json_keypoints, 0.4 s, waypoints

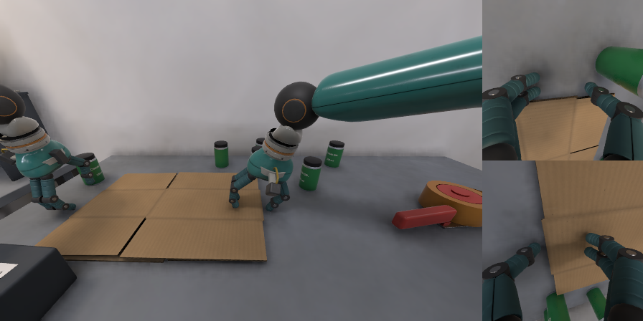R 514 -30 807, 16 25 -95, 1 97 26, 65, tips 0 -41 145, 12 41 147, -12 41 147. L 558 423 807, 25 0 -97, 97 -2 25, 65, tips 0 42 145, 12 -41 146, -12 -41 146. Base. Head 0 26. Camera 200 0 1070, 90 0 -44, 0 -100 0
{"right": {"points": [494.0, -60.6, 921.9, 513.4, -71.4, 796.5, 514.1, 10.6, 818.3], "thumb": [0.0, -41.2, 145.1], "index": [11.5, 41.0, 146.7], "middle": [-11.5, 40.6, 146.8]}, "left": {"points": [528.0, 423.3, 922.9, 599.3, 422.7, 817.4, 516.7, 424.1, 796.1], "thumb": [0.0, 41.7, 145.3], "index": [11.5, -40.8, 146.5], "middle": [-11.5, -40.9, 146.4]}, "base": [0.0, 0.0, 0.000], "head": [-0.002, 0.452]}

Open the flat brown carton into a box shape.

{"right": {"points": [493.9, -60.7, 921.4, 513.4, -72.9, 795.6, 514.1, 12.3, 818.4], "thumb": [0.0, -44.3, 145.8], "index": [11.5, 41.3, 146.8]}, "left": {"points": [528.7, 422.3, 919.5, 600.3, 421.7, 814.1, 517.3, 423.1, 792.6], "thumb": [0.0, 41.6, 145.2], "index": [11.5, -41.4, 146.5], "middle": [-11.5, -41.2, 146.5]}, "base": [0.0, -0.1, 0.000]}
